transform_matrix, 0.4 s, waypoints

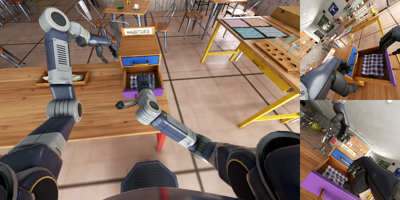R 509 -4 235, 61 0 -79, 79 0 61, 29, tips 15 25 124, 22 69 125, 4 69 125, -13 70 122, -28 72 109. L 627 142 318, 8 -11 -99, -57 81 -14, 40, tips 15 -20 124, 21 -74 125, 4 -75 125, -12 -75 122, -28 -77 109. Base. Head -6 54. Camera 106 -7 660, 58 -6 -81, -10 -100 0
right matrix: 0.000 0.789 0.614 0.509 1.000 0.003 -0.003 -0.004 -0.004 0.614 -0.789 0.235; gripper: 0.029; thumb: 0.015 0.025 0.124; index: 0.022 0.069 0.125; middle: 0.004 0.069 0.125; ring: -0.013 0.070 0.122; little: -0.028 0.072 0.109
left matrix: -0.818 -0.569 0.081 0.627 -0.575 0.810 -0.115 0.142 -0.001 -0.141 -0.990 0.318; gripper: 0.040; thumb: 0.015 -0.020 0.124; index: 0.021 -0.074 0.125; middle: 0.004 -0.075 0.125; ring: -0.012 -0.075 0.122; little: -0.028 -0.077 0.109
base: 0.000 0.000 0.000
head: -0.098 0.949

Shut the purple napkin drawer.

right matrix: 0.000 0.668 0.744 0.472 1.000 -0.002 0.002 0.003 0.003 0.744 -0.668 0.224; gripper: 0.036; thumb: 0.015 0.021 0.124; index: 0.022 0.073 0.125; middle: 0.004 0.073 0.125; ring: -0.013 0.073 0.122; little: -0.028 0.074 0.109
left matrix: -0.818 -0.569 0.082 0.627 -0.575 0.810 -0.114 0.142 -0.002 -0.140 -0.990 0.318; thumb: 0.015 -0.019 0.124; index: 0.021 -0.075 0.125; middle: 0.004 -0.074 0.125; ring: -0.012 -0.074 0.122
